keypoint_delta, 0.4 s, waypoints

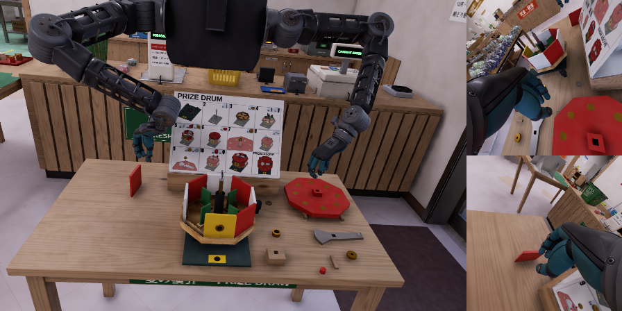R -248 540 950, 0 100 1, -73 0 68, 21, tips 15 29 124, 24 65 125, 6 65 125, -10 40 66. L 351 544 946, 0 100 0, 85 0 52, 16, tips 15 -31 124, 24 -62 125, 6 -62 125, -10 -40 66. Base. Camera 1516, 5 47 88, 99 -10 0

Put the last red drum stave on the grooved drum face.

R471512526505501517494501482t500501500i500500500m500500500r500500500 L500500500t500500500m500500500r500500500
